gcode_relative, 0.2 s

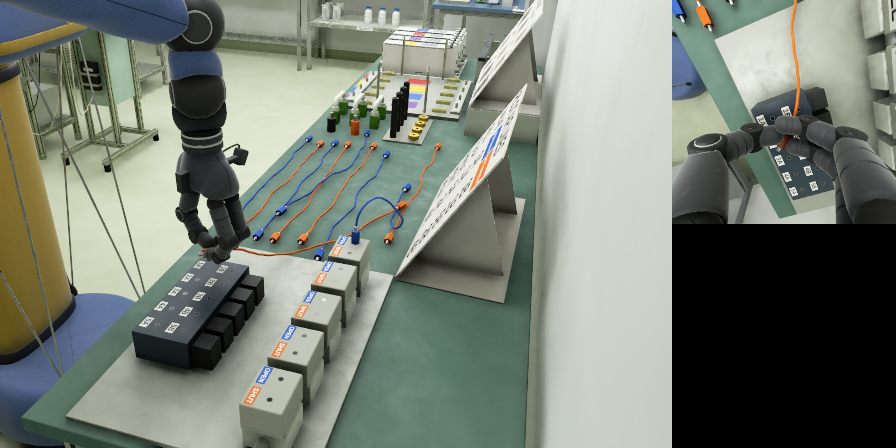R 779 -479 98, 1 0 -100, 90 -43 1, 0, tips 0 -12 160, 15 -1 157, -15 14 162. Camera 1175 -1233 622, -21 84 -49, 97 26 2

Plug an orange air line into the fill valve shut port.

G91 G1 X-0.9 Y-0.4 Z-2.7
